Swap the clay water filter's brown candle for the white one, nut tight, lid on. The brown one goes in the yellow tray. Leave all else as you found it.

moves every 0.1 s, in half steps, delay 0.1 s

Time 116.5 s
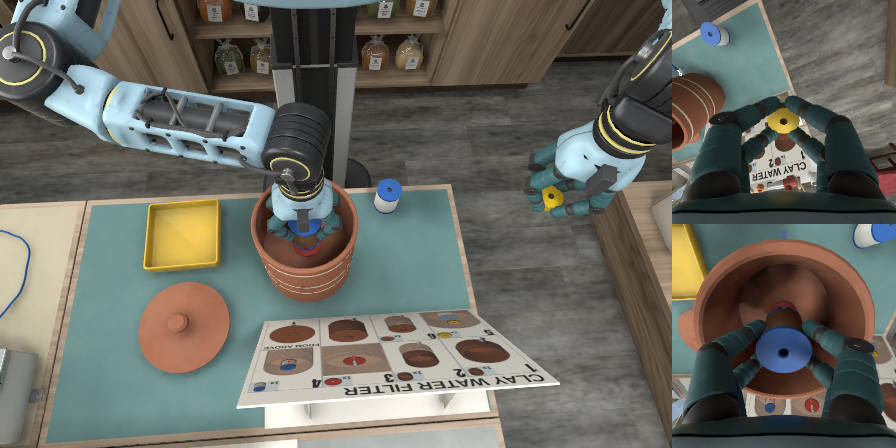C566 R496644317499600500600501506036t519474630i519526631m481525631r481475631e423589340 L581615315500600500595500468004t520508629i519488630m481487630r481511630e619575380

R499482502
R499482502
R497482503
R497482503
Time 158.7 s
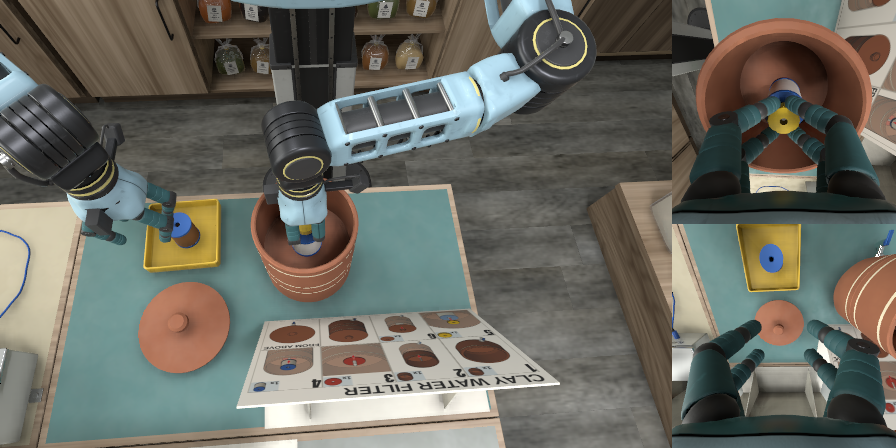C566 R438632311500600499600500507046t519469631i519532631m481532631r481469631e384579365 L496644317500600500496500400004t520508629i519488630m481487630r481511630e568585345

L503500503500626500500
L503502503500626500500
L503500503500626500500
L503500503500626500500
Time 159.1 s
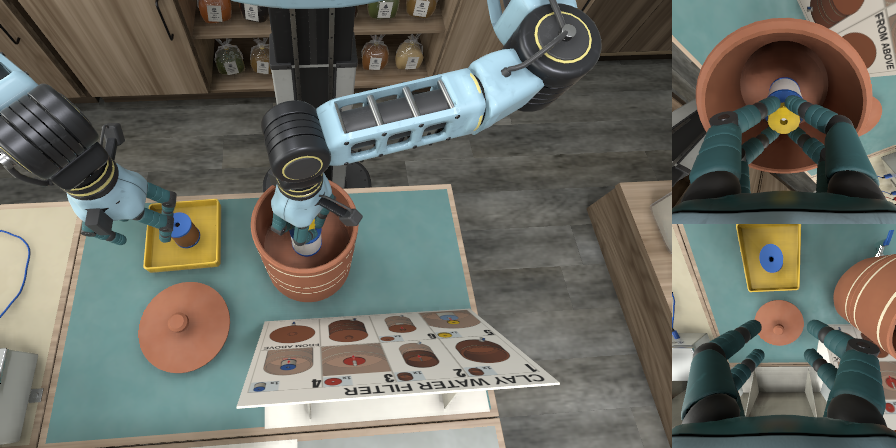C566 R438632311500600499600500507046t519469631i519532631m481532631r481469631e384579365 L496645317500600500434501425004t520508629i519488630m481487630r481511630e568583344

L503500503500626500500
L503502503500626500500
L503500503502624501500
L503500503502624501500
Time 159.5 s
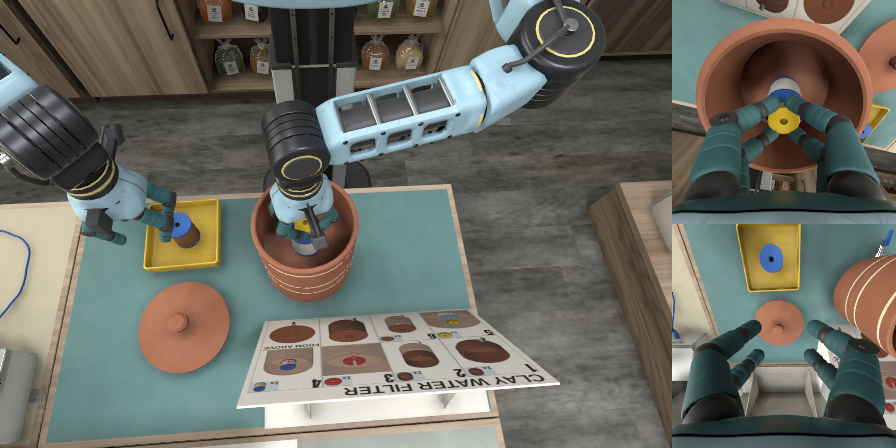C566 R438632311500600499600500507046t519469631i519532631m481532631r481469631e384579365 L496645317501600500401501484004t520508629i519488630m481487630r481511630e568582344

L503500503502624501500
L503502503499626502500
L503502503499626502500
L503500503500626500500
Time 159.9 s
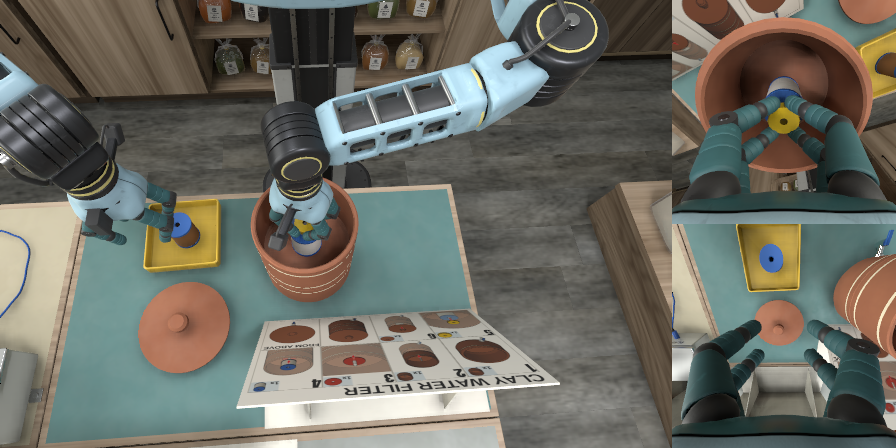C566 R438632311500600499600500507046t519469631i519532631m481532631r481469631e384579365 L497645317500600500413500550004t520508629i519488630m481487630r481511630e568580344

L503500503500624500500
L503500503500624500500
L503500503502624501500
L503502503502626501500
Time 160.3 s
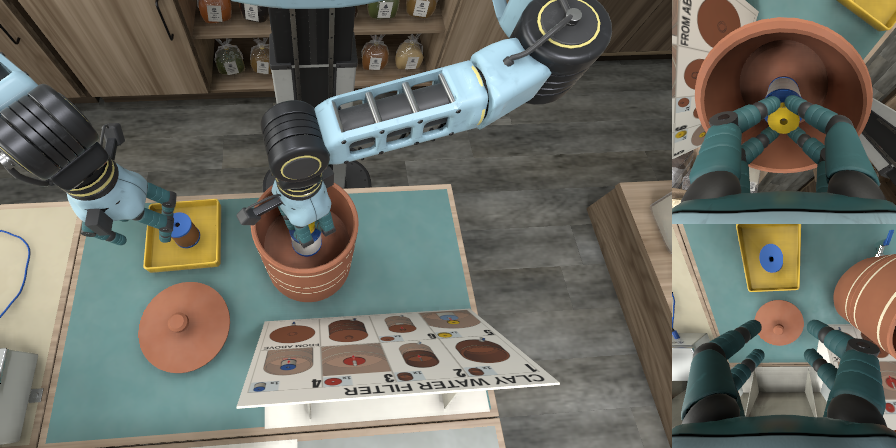C566 R438632311500600499600500507046t519469631i519532631m481532631r481469631e384579365 L496645317501600500464500593004t520508629i519488630m481487630r481511630e568579343

L503500503502626501500
L503500503502626501500
L503500503500624500500
L503502503500612500500
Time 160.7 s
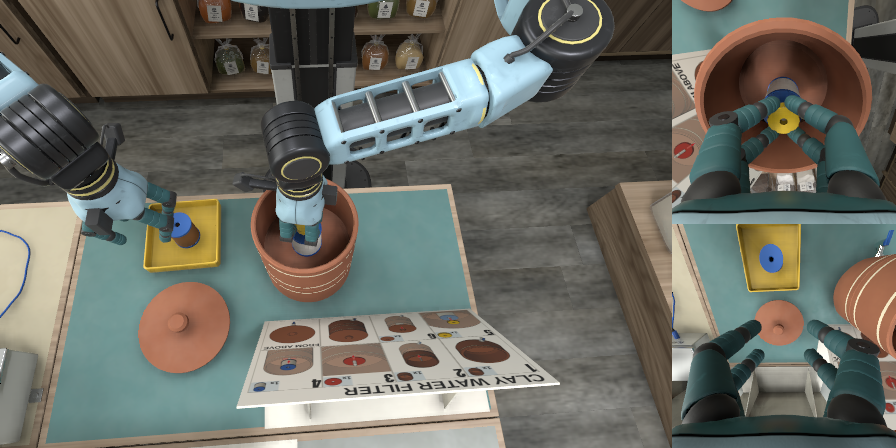C566 R438632311500600499600500507046t519469631i519532631m481532631r481469631e384579365 L496645317501600501531499595004t520508629i519488630m481487630r481511630e567578343

L503500503499594502500
L503500503502566501500
L503500503502538501500
hold
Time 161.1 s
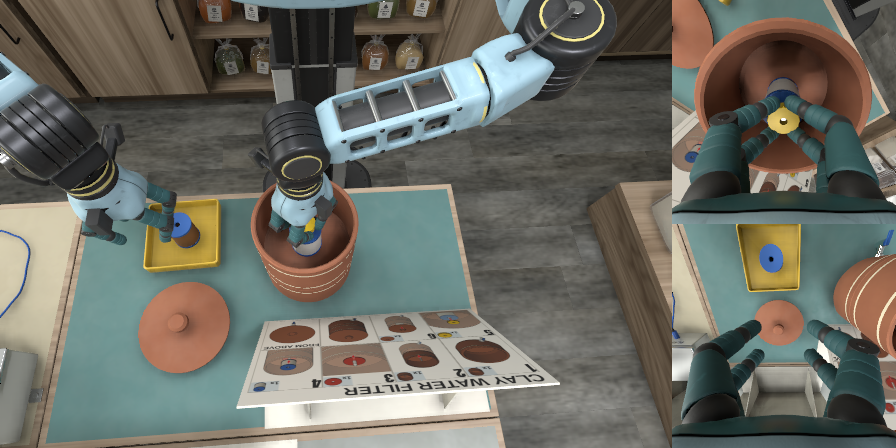C566 R438632311500600499600500507046t519469631i519532631m481532631r481469631e384579365 L496645317501600501567499574004t520508629i519488630m481487630r481511630e567577343

L503502503
hold
hold
L503498503
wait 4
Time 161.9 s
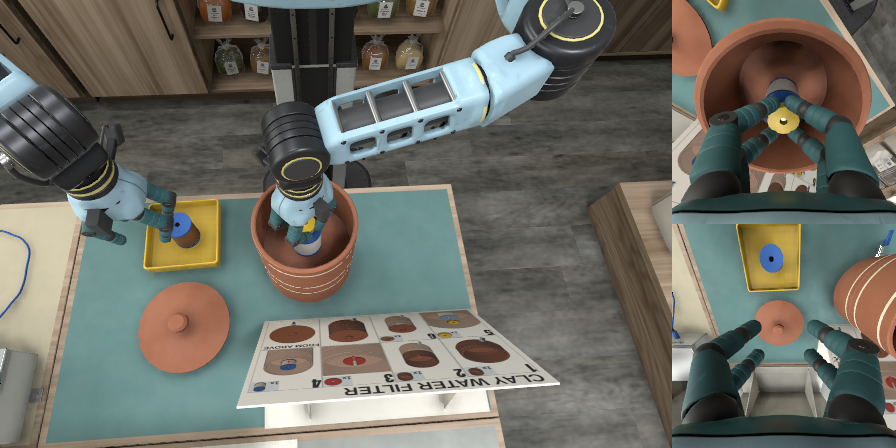C566 R438632311500600499600500507046t519469631i519532631m481532631r481469631e384579365 L496645317501600501569499572004t520508629i519488630m481487630r481511630e567577343

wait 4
Lt499494498i500512495m500513495r500486494
Lt499499500i500506498m500507498r500493497
Lt499508501i500496500m500497500r500504500
Lt499512501i500491501m500492501r500510501
Lt499512501i500490501m500492501r500510501
Lt499509501i500491501m500493501r500508501
Lt499503500i500496500m500497500r500503500
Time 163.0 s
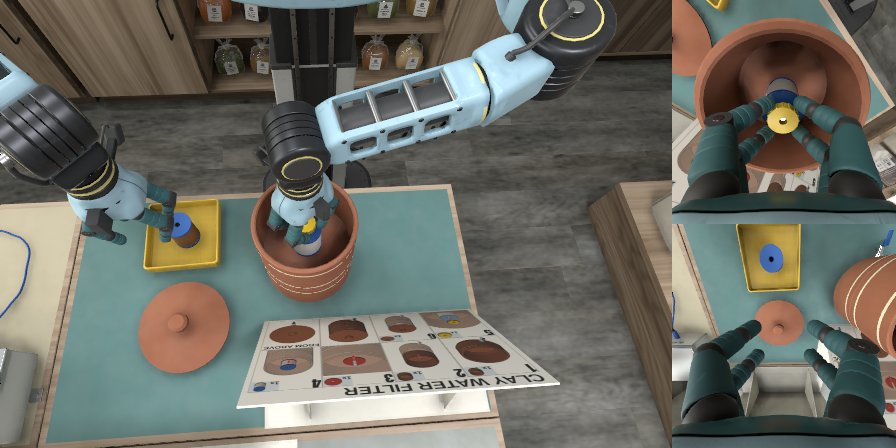C566 R438632311500600499600500507046t519469631i519532631m481532631r481469631e384579365 L497645318501600501569499572025t519521631i519480631m481480631r481520631e568577343

Li500499500
L502500501500494500500t500499500i500501500
L502500501498474499500
L502502501498448499500
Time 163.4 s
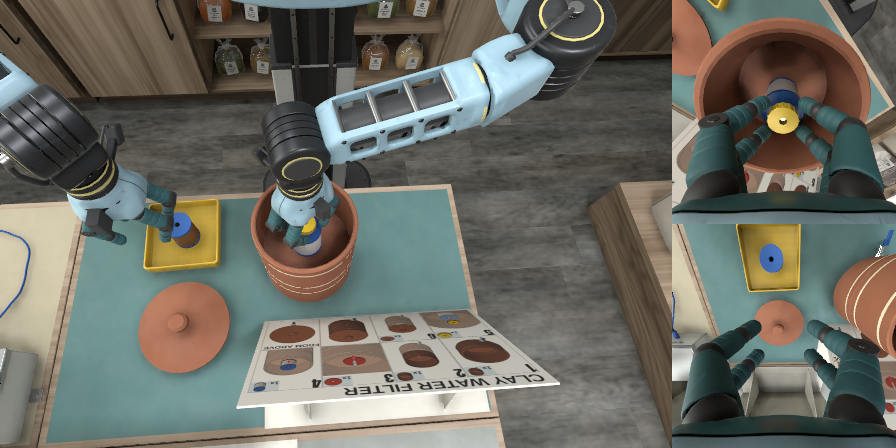C566 R438632311500600499600500507046t519469631i519532631m481532631r481469631e384579365 L497645317501600501567499575028t518522631i519478631m481478631r481522631e567577343

L501500503498414499500
L501500503497386501500
L503500503497368501500
L503500503498360499500
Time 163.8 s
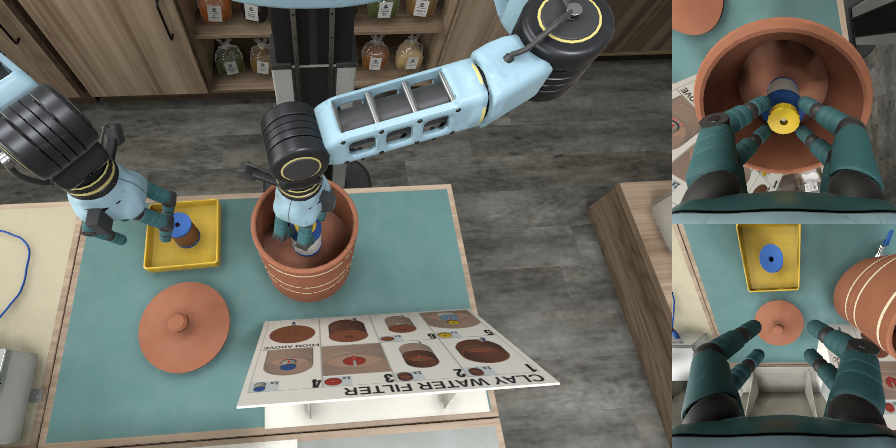C566 R438632311500600499600500507046t519469631i519532631m481532631r481469631e384579365 L496645317501600500519500598027t518522631i519478631m481478631r481522631e567578343

L503498503500358500500
L501498503500358500500
L502498501500358500500
L502498501498358499500
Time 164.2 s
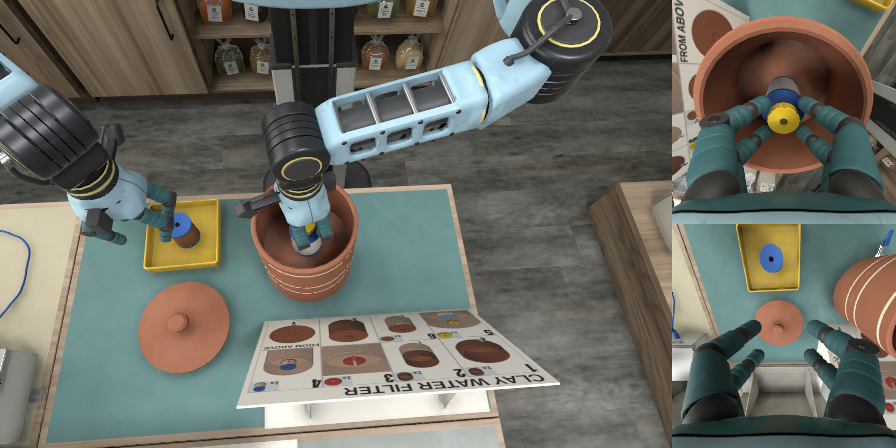C566 R438632311500600499600500507046t519469631i519532631m481532631r481469631e384579365 L497645317501600501445500584027t518522631i519478631m481478631r481522631e567579343

L504498502498356499500
L503498503498356499500
L503500503498358499500
L503500503498358499500
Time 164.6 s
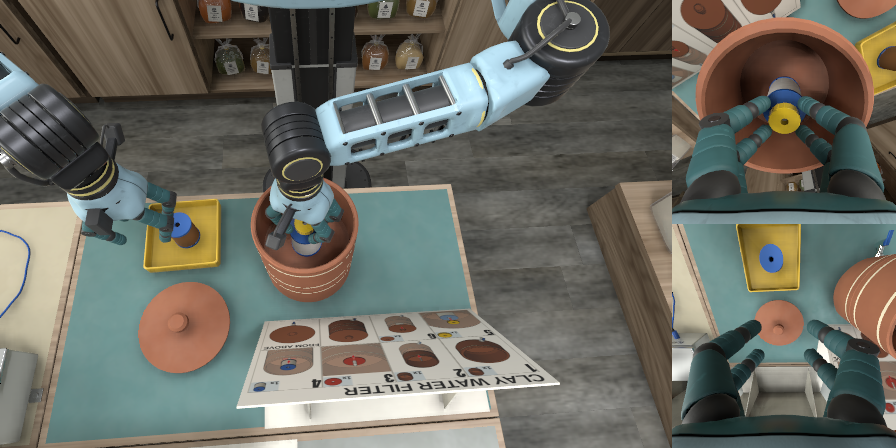C566 R438632311500600499600500507046t519469631i519532631m481532631r481469631e384579365 L497645317500600501402500521027t518522631i519478631m481478631r481522631e568581344

L501500503498358499500
L501498503498358499500
L501498503498358499500
L503498503500356500500
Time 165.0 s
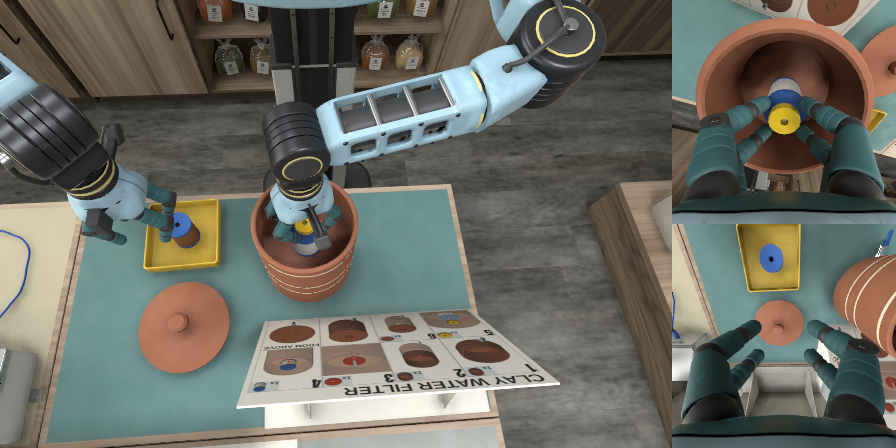C566 R438632311500600499600500507046t519469631i519532631m481532631r481469631e384579365 L497645317501600500416501446027t518522631i519478631m481478631r481522631e568582344

L503500503500356500500
L504500502498356499500
L502500501498358499500
L501498503498358499500
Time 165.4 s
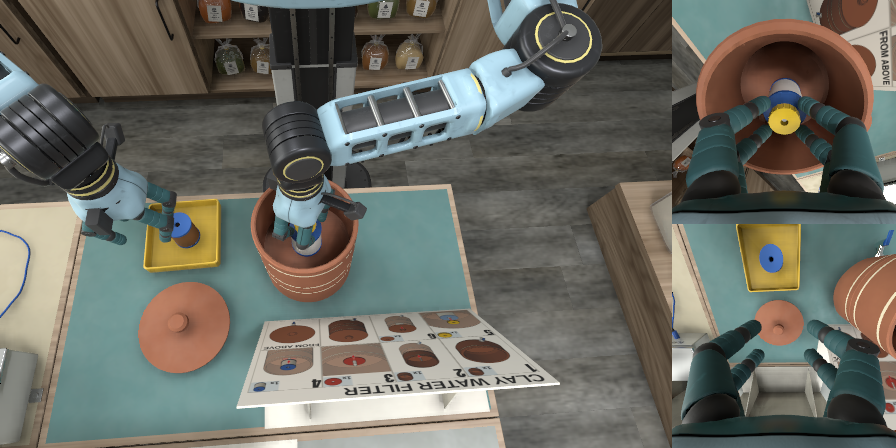C566 R438632311500600499600500507046t519469631i519532631m481532631r481469631e384579365 L497645317501600500478500402027t518522631i519478631m481478631r481522631e568584345

L501498503500358500500
L501498503500358500500
L503498503500358500500
L503500503500358500500
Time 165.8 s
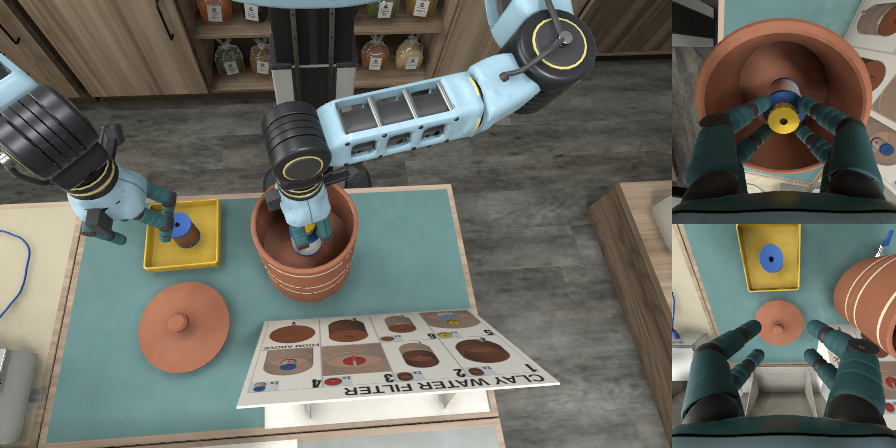C566 R438632311500600499600500507046t519469631i519532631m481532631r481469631e384579365 L496645317501600500553500415027t518522631i519478631m481478631r481522631e568587345

L503498503498356499500
L504500502498364499500
L501498503500382500500
L502498501500410500500
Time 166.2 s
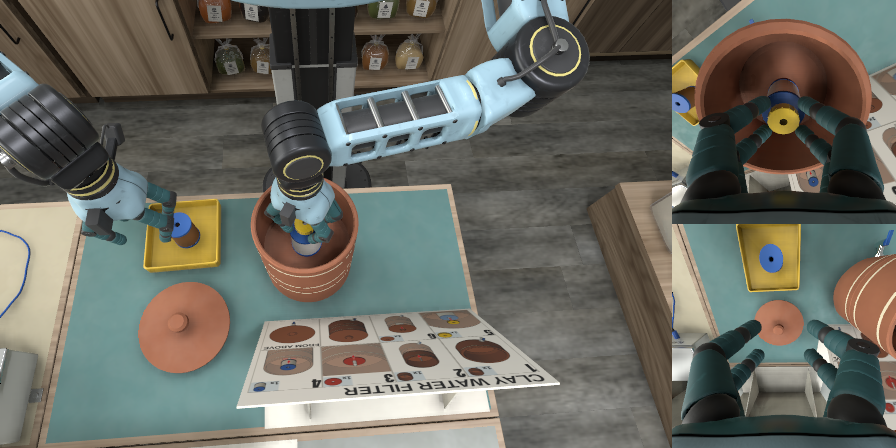C566 R438632311500600499600500507046t519469631i519532631m481532631r481469631e384579365 L496645317501600500596499473027t518522631i519478631m481478631r481522631e568589346

L503500503500444500500
hold
hold
Lt500495500i500504500m500504500r500495500
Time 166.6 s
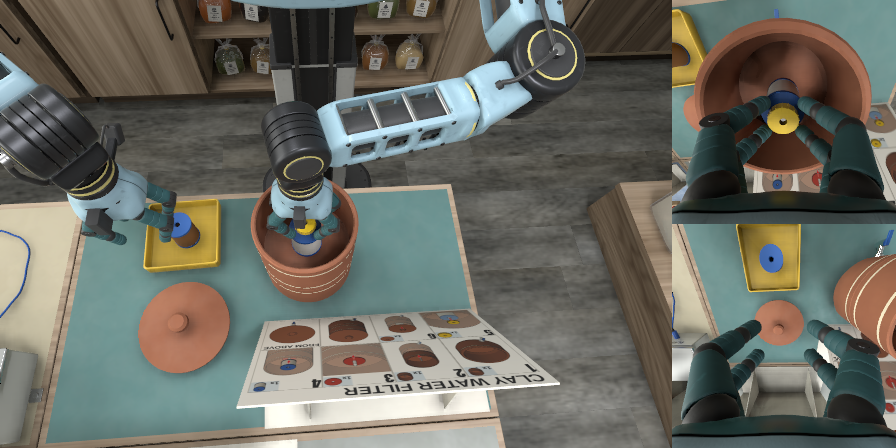C566 R438632311500600499600500507046t519469631i519532631m481532631r481469631e384579365 L497645317501600500600499497027t518522631i519478631m481478631r481522631e568590346

hold
Lt500495500i500504500m500504500r500495500
Lt500495500i500504500m500504500r500495500
Lt500495500i500504500m500504500r500495500
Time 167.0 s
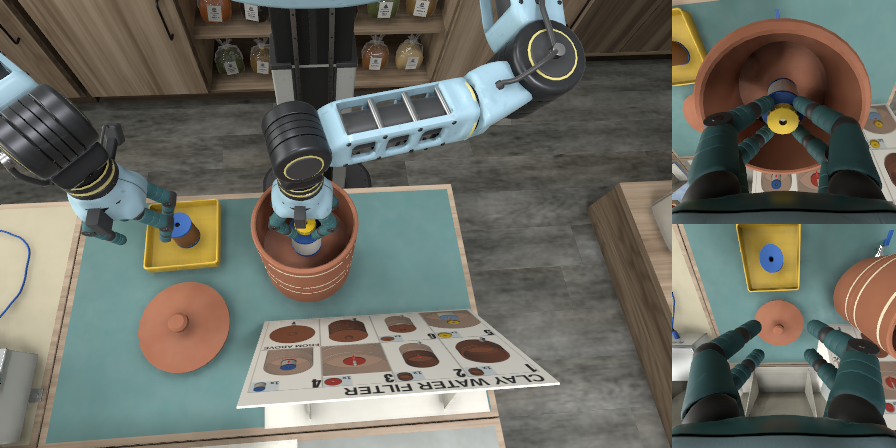C566 R438632311500600499600500507046t519469631i519532631m481532631r481469631e384579365 L497645317501600500600499497017t518516631i519483631m481482631r481516631e568590346

Lt500495500i500504500m500504500r500495500
Lt500495500i500499500m500499500r500500499
Lt500497498i500505498m500505498r500494497
Lt500494497i500511496m500512496r500488495
Lt500494497i500514495m500514495r500486495
